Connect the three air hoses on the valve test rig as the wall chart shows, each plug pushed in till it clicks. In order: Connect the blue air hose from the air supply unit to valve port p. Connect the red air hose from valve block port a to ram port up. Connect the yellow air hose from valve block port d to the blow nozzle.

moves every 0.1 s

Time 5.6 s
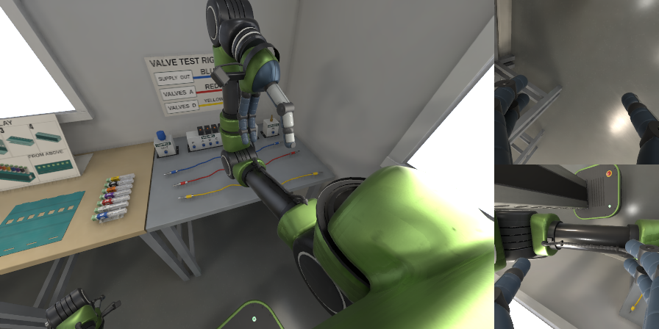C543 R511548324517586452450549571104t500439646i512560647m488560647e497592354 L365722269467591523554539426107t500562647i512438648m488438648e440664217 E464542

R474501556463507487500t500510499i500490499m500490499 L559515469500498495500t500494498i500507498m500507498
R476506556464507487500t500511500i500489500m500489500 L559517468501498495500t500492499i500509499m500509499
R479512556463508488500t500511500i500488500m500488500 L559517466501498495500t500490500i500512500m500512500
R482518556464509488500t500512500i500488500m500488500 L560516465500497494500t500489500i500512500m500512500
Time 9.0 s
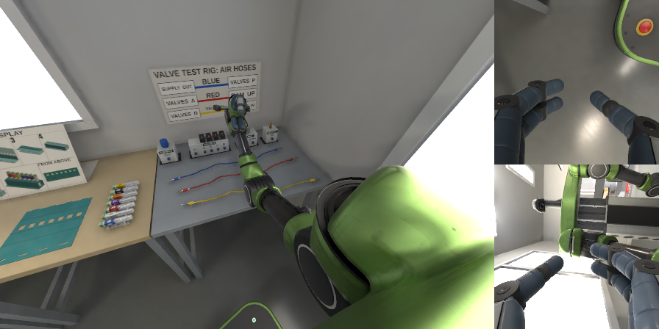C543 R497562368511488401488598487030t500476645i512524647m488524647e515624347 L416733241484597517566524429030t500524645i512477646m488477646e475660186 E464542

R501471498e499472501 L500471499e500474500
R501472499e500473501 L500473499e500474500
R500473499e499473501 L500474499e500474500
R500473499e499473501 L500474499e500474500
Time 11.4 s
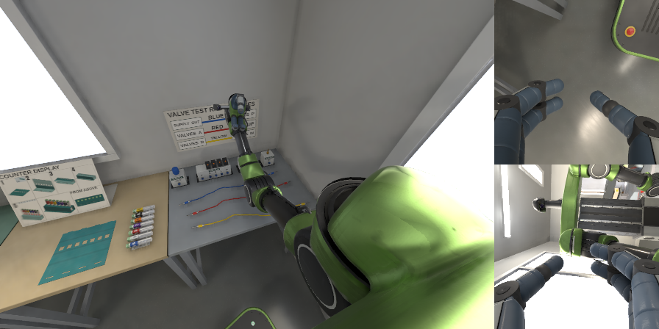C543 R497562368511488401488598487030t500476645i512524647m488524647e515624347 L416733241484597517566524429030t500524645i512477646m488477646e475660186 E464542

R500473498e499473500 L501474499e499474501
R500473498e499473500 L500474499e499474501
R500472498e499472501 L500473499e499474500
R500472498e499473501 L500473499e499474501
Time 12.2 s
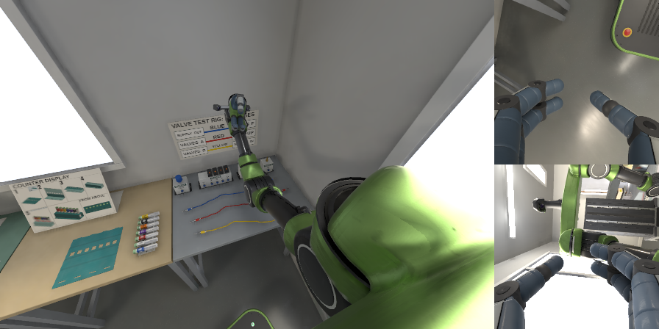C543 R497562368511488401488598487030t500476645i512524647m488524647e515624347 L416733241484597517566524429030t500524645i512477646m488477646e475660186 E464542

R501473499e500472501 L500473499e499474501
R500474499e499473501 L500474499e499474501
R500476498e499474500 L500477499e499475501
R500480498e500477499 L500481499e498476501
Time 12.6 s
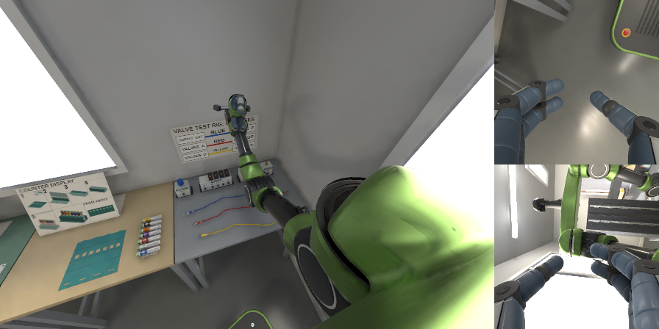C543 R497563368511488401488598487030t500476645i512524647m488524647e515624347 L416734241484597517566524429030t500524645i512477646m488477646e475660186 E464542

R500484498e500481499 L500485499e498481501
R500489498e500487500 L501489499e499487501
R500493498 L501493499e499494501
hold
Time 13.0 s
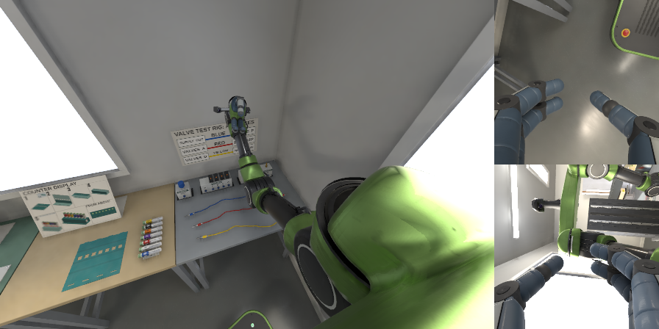C543 R497564368511488401488598487030t500476645i512524647m488524647e515624347 L416735241484597517566524429030t500524645i512477646m488477646e475659186 E464542

L500498499
hold
hold
R499506506493501498500
R498516515485503495500
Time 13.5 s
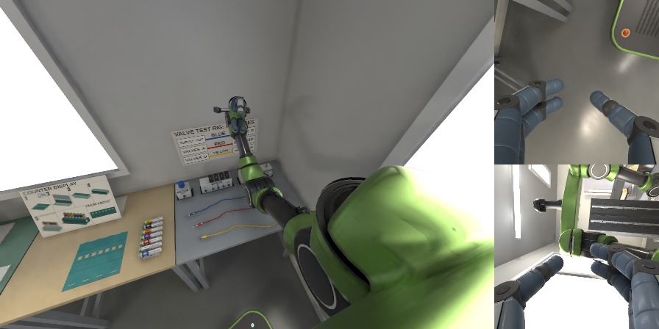C543 R497565370510484402489598483030t500476645i512524647m488524647e515624346 L416735241484597517566524429030t500524645i512477646m488477646e475659186 E464542

R497529525474506492500
R497538530467509490500
R498545533463510488500
R498548533462511488500
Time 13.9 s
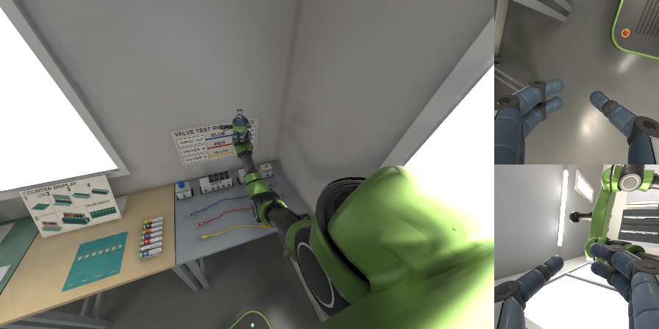C543 R496577381496447415497585447030t500476645i512524647m488524647e520635338 L416735241484597517566524429030t500524645i512477646m488477646e475659186 E464542

R499550529461511488500
R498551525461511488500
R498552521461510488500
R498551518462510488500
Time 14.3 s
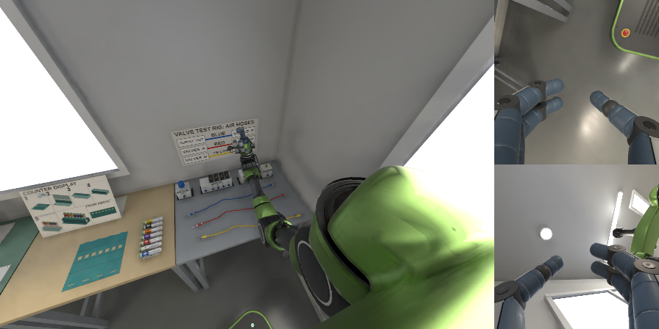C543 R494595391478416450498552414030t500476645i512523647m488523647e527650323 L416735241484597517566524429030t500524645i512477646m488477646e475659186 E464542

R500553515462510487500
R502555512462510487500
R505557509461510487500
R506558507462510487500
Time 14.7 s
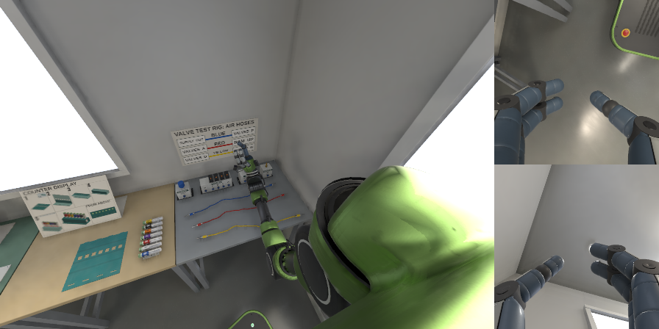C543 R495614397460408496491509401030t500476645i512523647m488523647e534661301 L416735241484597517566524429030t500524645i512477646m488477646e475659186 E464542

R507560504462509487500
R507561502462509487500
R509562499462509487500
R510561496463509487500
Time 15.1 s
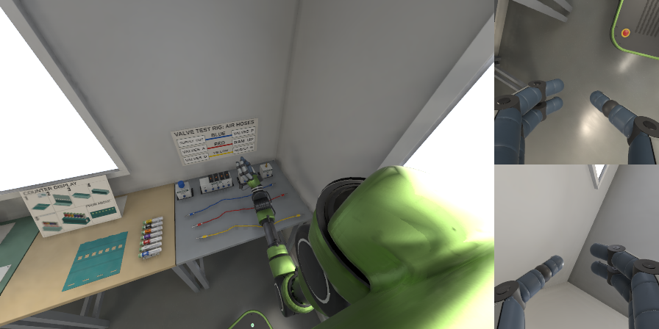C542 R497636400449424540479466408030t500476645i512523647m488523647e539665280 L416735242484597517566524429030t500524645i512477646m488477646e474659186 E464542

R512561495463509487500
R515562494463509488500
R518564490463508488500
R520565485464507488500
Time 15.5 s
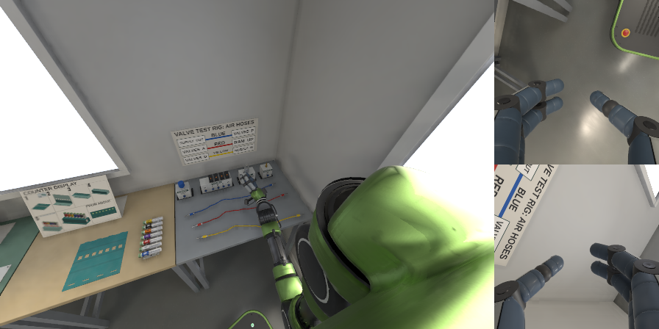C542 R502659398446458572463435434030t500476645i512523647m488523647e542665264 L415735242484597517566524429030t500524645i512477646m488477646e474659187 E464542

R519566482464507488500
R518566480465507488500
R518566478465507488500
R520566475465507489500
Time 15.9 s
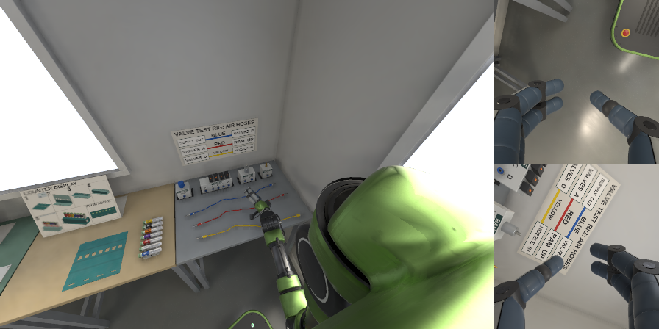C542 R509684392449500586448420469030t500476645i512523647m488523647e544663254 L415735242484597517566524429030t500524645i512477646m488477646e474659187 E464542

R521563472465507489500
R522560469466507490500
R522559466466506490500
R522559463465506490500
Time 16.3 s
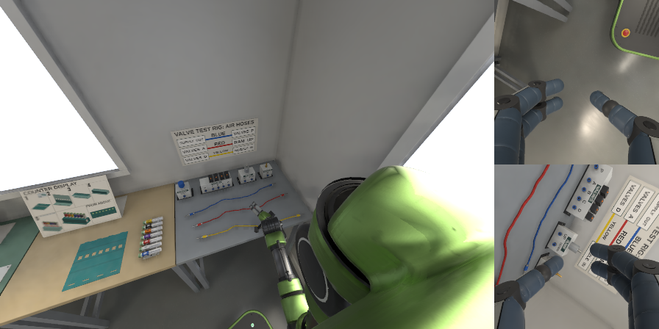C542 R516706381458540581438422507030t500476645i512523647m488523647e544662252 L415735242484597517566524429030t500524645i512477646m488477646e474659187 E464542

R521556459464506490500
R520551455464507491500
R521545454464507491500
R522541453463507491500
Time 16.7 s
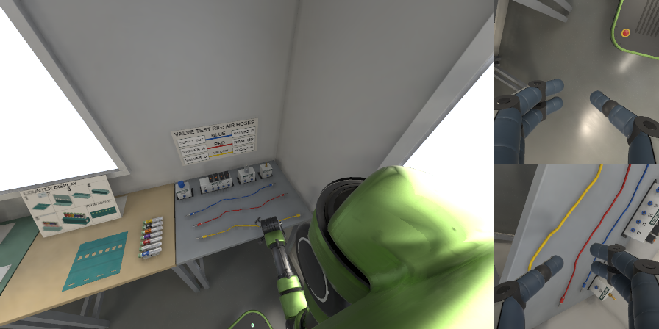C542 R524725364470575559432440542030t500476645i512523647m488523647e544663254 L415735242484597517566524429030t500524645i512477646m488477646e474659187 E464542

R520533452462507491500
R517525451463507492500
R512516458469506494500
R509509469477504496500
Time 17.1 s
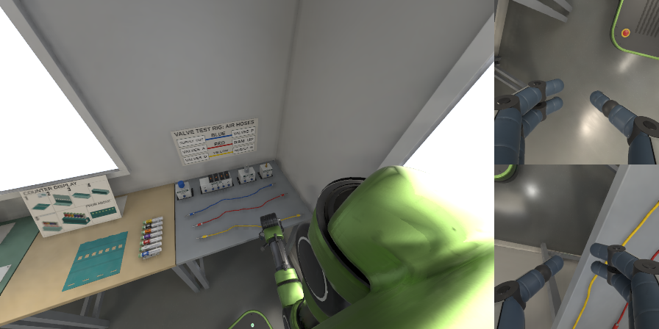C542 R530734347481595526433469567030t500476645i512523647m488523647e542664260 L415735242484597517566524429030t500524645i512477646m488477646e474659186 E464542

R505505482486503497500
hold
hold
hold
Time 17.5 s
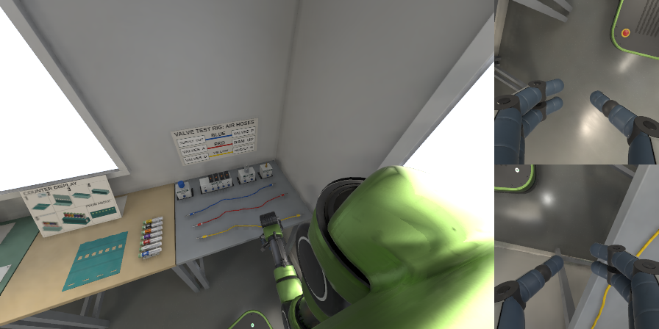C542 R531735344484597518433476571030t500476645i512523647m488523647e542664263 L415735242484597517566524429030t500524645i512477646m488477646e474659187 E464542

hold
hold
R500500500
R500500501
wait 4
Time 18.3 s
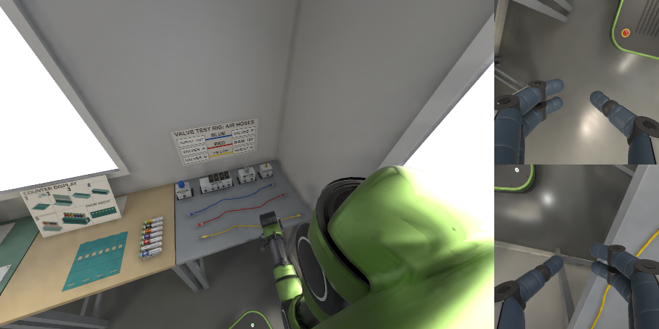C542 R531735345484597518433476570030t500476645i512523647m488523647e542664263 L415735242484597517566524429030t500524645i512477646m488477646e474659187 E464542

B504498498
B512495495
B521491491
B529488487
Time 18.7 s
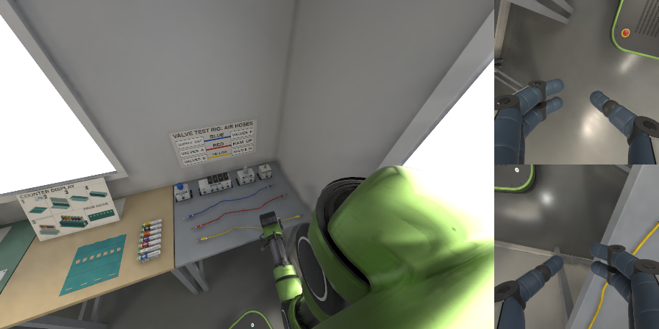C542 R530735346484597518433475570030t500476645i512523647m488523647e541665266 L415735243483597518566524429030t500524645i512477646m488477646e474659189 E464542

B536485484
B543481481
R500501502 B550478478
B555476475
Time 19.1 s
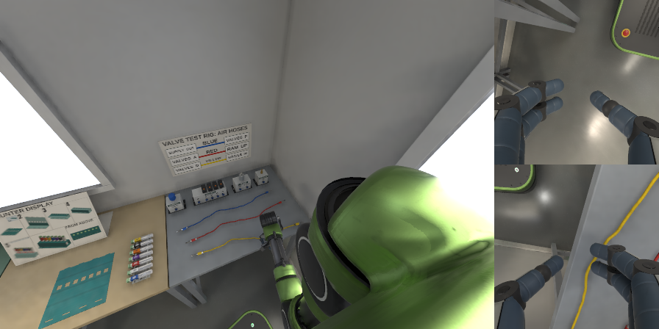C542 R531735345484597518433476570030t500476645i512523647m488523647e542664264 L416735242484597518566524429030t500524645i512477646m488477646e475659187 E464542

B559474473
B561473472
B564472471
B565471471
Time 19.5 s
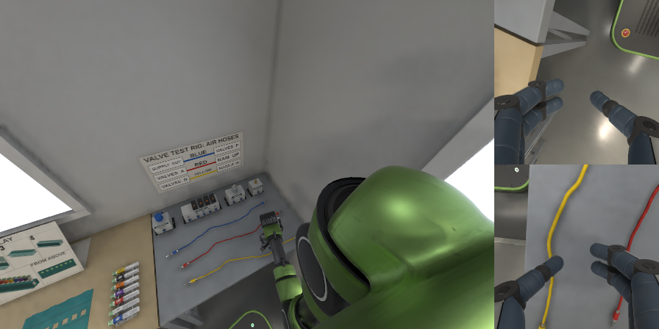C542 R531735345484597518433476570030t500476645i512523647m488523647e542664263 L416735242484597517566524429030t500524645i512477646m488477646e474659187 E464542

B565471471
B562472472
B560474473
B556475474
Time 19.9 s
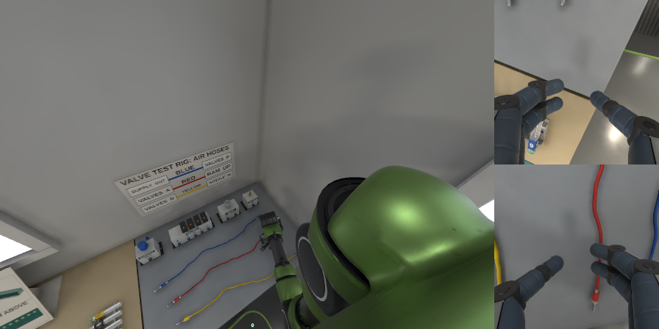C543 R531735344484597517433476571030t500476645i512523647m488523647e542664262 L416735241484597517566524429030t500524645i512477646m488477646e475659186 E464542

B552478476
B546480479
B539483483
B531486486
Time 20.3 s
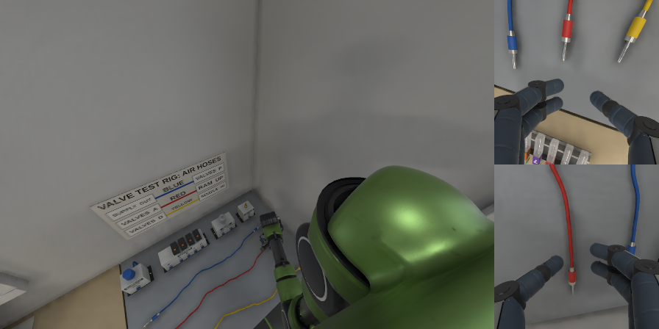C543 R531735344484597517433476571030t500476645i512523647m488523647e542664262 L416735241484597517566524429030t500524645i512477646m488477646e475659185 E464542

B524490489
B516494493
B508497497
B508499499
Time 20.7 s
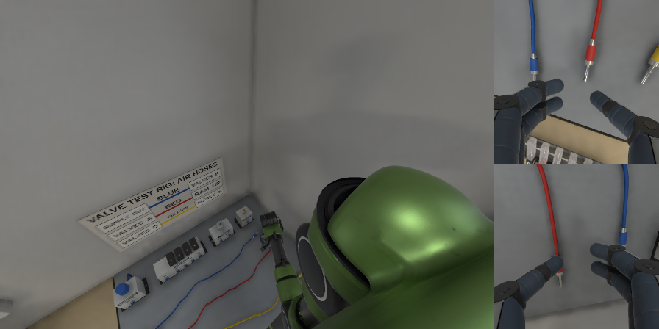C543 R531735344484597517433476571030t500476645i512523647m488523647e542664261 L416735241484597517566524429030t500524645i512477646m488477646e475659185 E464542

B519500500
B534501500
B544500501
B547500501
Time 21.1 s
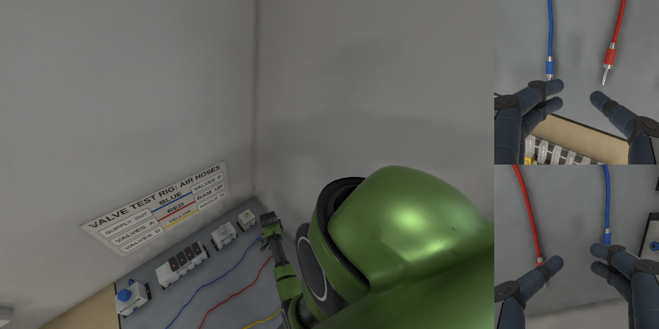C542 R530735347483597518433475570030t500476645i512523647m488523647e540665267 L414735244483597518566525429030t500524645i512477646m488477646e472660190 E464542

B543500500
B533500500
B517500500
hold
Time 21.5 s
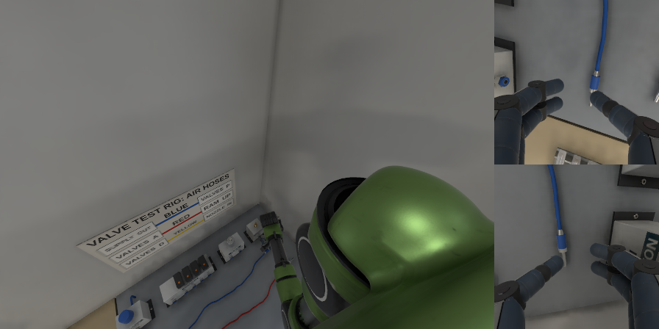C543 R533736342484597517433477571030t500476645i512523647m488523647e545664259 L417735239484597517566523429030t500524645i512477646m488477646e477659182 E464542

hold
hold
hold
hold
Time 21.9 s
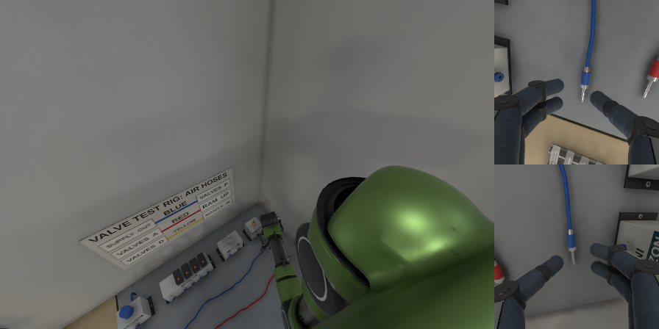C542 R530735346483597518433475570030t500476645i512523647m488523647e540665266 L415735243483597518566524429030t500524645i512477646m488477646e473659189 E464542

hold
hold
hold
hold
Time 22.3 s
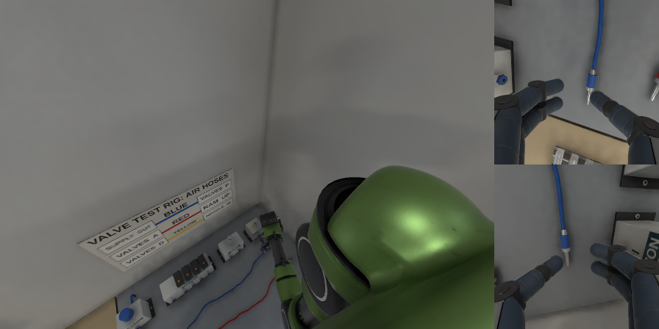C543 R531735344484597517433476571030t500476645i512523647m488523647e542664262 L416735241484597517566524429030t500524645i512477646m488477646e475659186 E464542

hold
hold
hold
E512510
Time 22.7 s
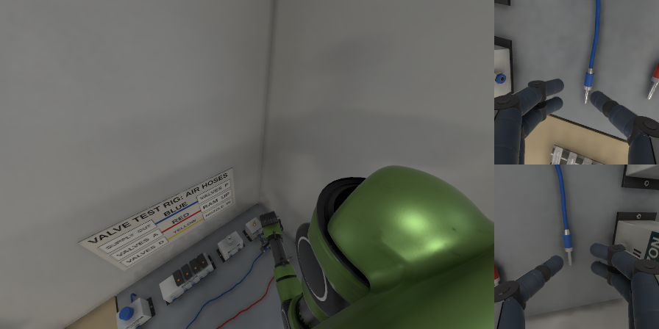C542 R531735345484597518433476570030t500476645i512523647m488523647e542664264 L415735242484597517566524429030t500524645i512477646m488477646e474659187 E464542

E538532
E571560
E596581
E604587
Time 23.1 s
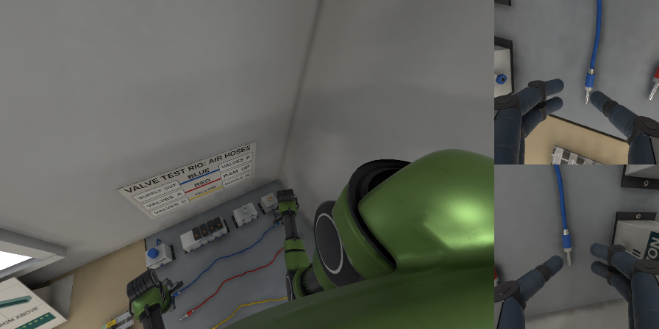C553 R556732337488597521451476584030t500476645i512523647m488523647e548661255 L420731263488597521549524416030t500524645i512477646m488477646e465656196 E477553

E590576
E559550
hold
hold
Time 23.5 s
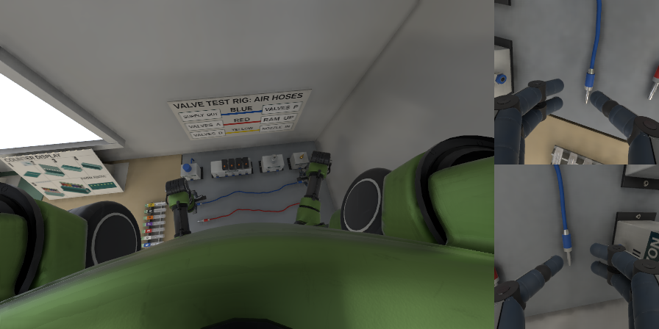C568 R585728320495597523479476595030t500476645i512523647m488523647e553657244 L433727290495597523521524405030t500524645i512477646m488477646e455652212 E495568

hold
hold
hold
hold
R499507500497500499500t500503501i500496500m500496500 L500507498497500499500t500496500i500503500m500503500
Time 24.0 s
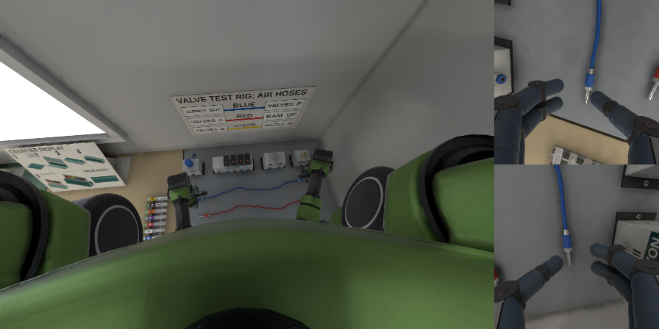C569 R586728319495597523480476595030t500476645i512523647m488523647e553657243 L434727291495597523520524405030t500524645i512477646m488477646e455652213 E495569

R498515500493501499500t500505499i500495499m500495499 L499516498494501499500t500496499i500502500m500502500
R498525500488501498500t500502500i500496500m500496500 L499528497490501498500t500489496i500508498m500508498
R497531501485501497500t500507498i500494499m500494499 L499534496488501498500t500498500i500501500m500501500
R497530501486501497500t500513496i500490497m500490497 L499531497488501498500t500492497i500506498m500506498
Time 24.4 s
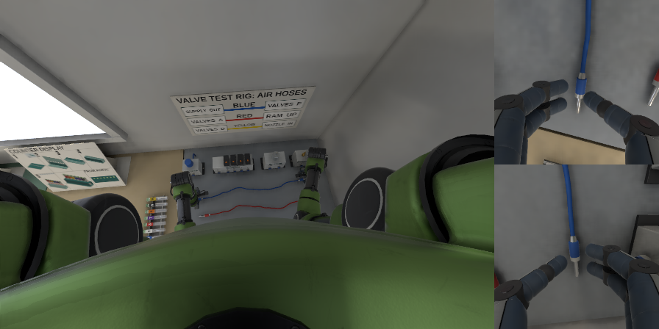C569 R585737319498600509480490598017t500483644i512517646m488517646e555658250 L433737289497599512519512403018t500517644i512482646m488482646e453654219 E495569

R497524501489501498500t500499501i500501500m500501500 L499523498491501498500t500504502i500498501m500498501
R499515500493500499500 L500515499494500498500i500499501m500499501
R500509500496500500500 L500510498497500499500
R501504499498500500500
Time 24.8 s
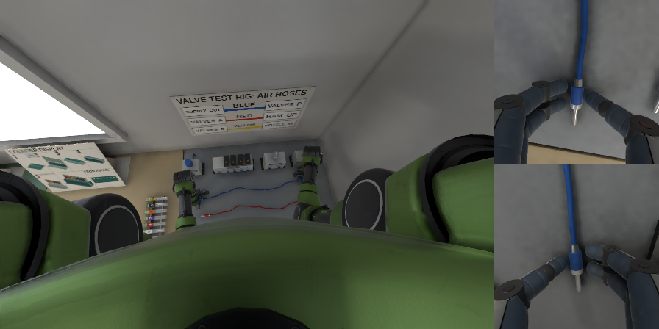C569 R585742319499600501481499598020t500482645i512519646m488519646e558657257 L433742289499600504519504402020t500518644i512481646m488481646e452656225 E495569

hold
R500502499 L500503499500500500500
Rt500503500i500497500m500497500 Lt500500501i500504500m500504500
Rt500504500i500496500m500496500 Lt500498501
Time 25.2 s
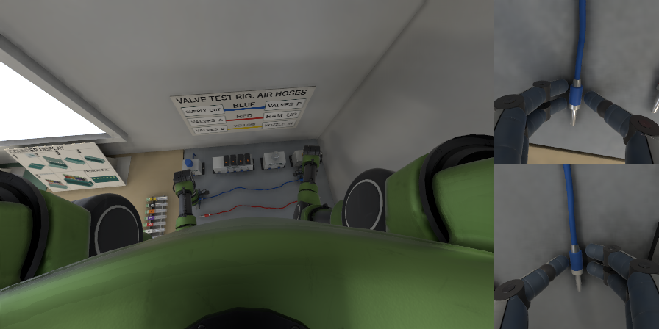C569 R585742319500600500481500598019t500482645i512518646m488518646e558657259 L433742289499600504519504402017t500517644i512483646m488483646e451656226 E495569

R500503499i500496500 L500503500i500505500m500505500
Rt500504500i500496500m500496500 L500503501t500498501i500505500m500505500
Rt500504500i500496500m500496500 Lt500498501i500505500m500505500
Ri500496500m500496500 Lt500498501i500505500m500505500
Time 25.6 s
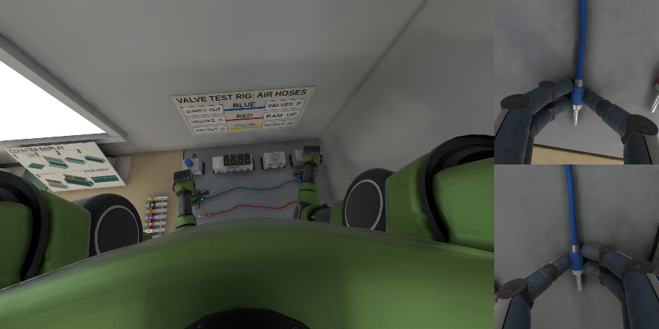C569 R585742319500600500481500598011t500486645i512514646m488514646e558657259 L433742289499600503519503402011t500516645i512487647m488488647e451656227 E495569

Rt500499500i500501500m500501500 Lt500498500i500503499m500503499
Rt500508497i500494498m500494498 Lt500489495i500509496m500509496
Rt500517492i500487495m500487495 Lt500480490i500516492m500515492
Rt500524488i500482492m500482492 Lt500477488i500517491m500517491
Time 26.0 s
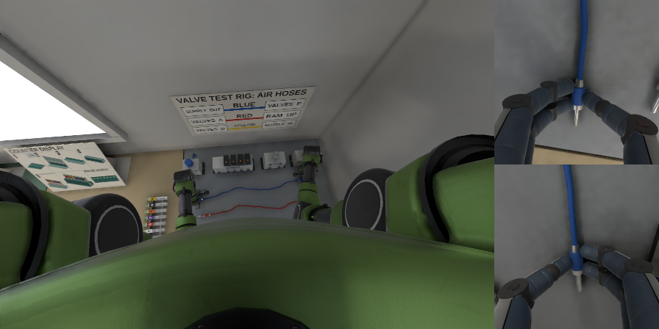C569 R585742319499600500481500598008t500488644i512513646m488512646e558657259 L433742289499600503519504402008t500514644i512489646m488490646e451656227 E495569

Rt500522488 L500503501i500517492m500517492
Rt500521489i500482492 Lt500479490
hold
R499499499501500500500 L501499501503500501500
R499493498503500500500 L501493500505500501500
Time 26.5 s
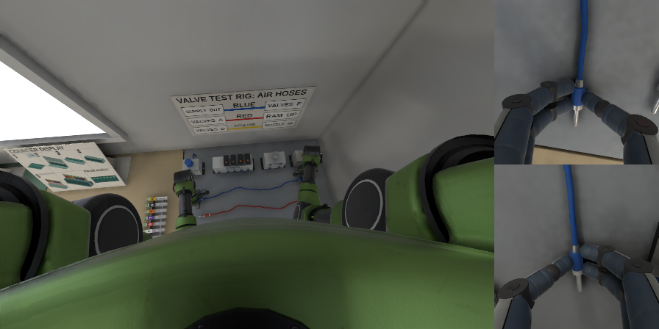C569 R585742319499600501481499598007t500488644i512512646m488512646e558657259 L434742289499600504519504402007t500513643i512489646m488490646e451656226 E495569

R500485497506500501500 L501484500507500501500
R501477496509500502500 L501477498508500501500
R501481495508500502500 L501480498507500501500
hold
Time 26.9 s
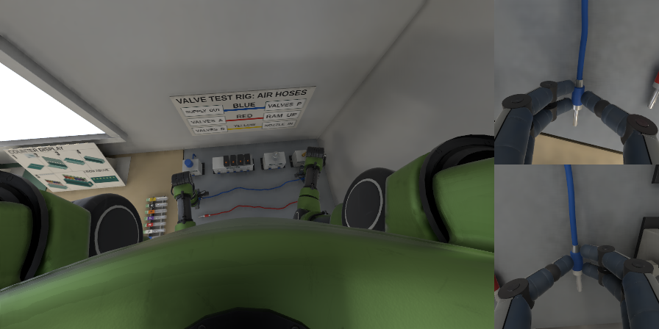C569 R585736318498600509481491598007t500488644i512512646m488512646e556658251 L434736289498599513519513403007t500513643i512489646m488489646e453654219 E495569

R500497499
hold
hold
hold
